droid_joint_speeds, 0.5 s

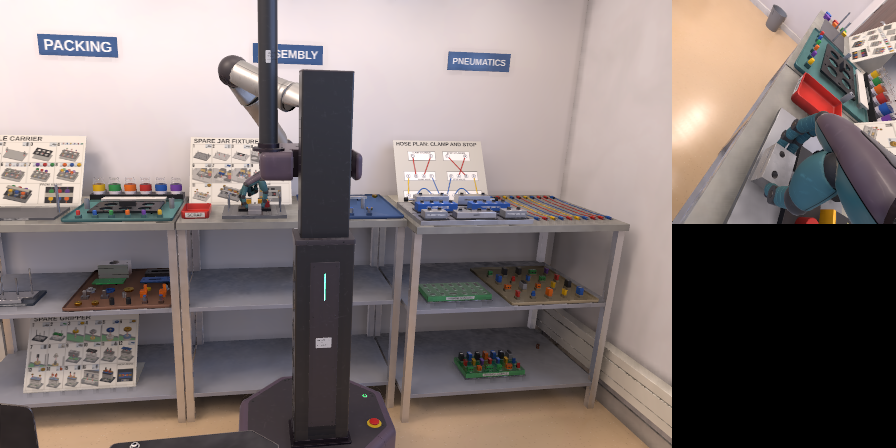R joints -51 71 -43 112 109 72 -154, 396 198 52, -1 -1 -100, 0 100 -1, 43, tips 16 18 124, 24 76 125, 6 76 125, -10 43 56, -22 42 51. Torso joints 839. Base. Camera -1489 186 472, 96 -15 -25, -15 -99 3

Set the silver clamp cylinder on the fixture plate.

[-0.01, -0.02, -0.01, 0.01, -0.02, 0.00, 0.01, 0.44, -0.004, -0.056, 0.008, 0.003, 0.038, 0.004, 0.002, 0.035, 0.006, 0.000, -0.001, 0.002, 0.000, 0.000, 0.000, 0.000, 0.000, 0.000, 0.000]
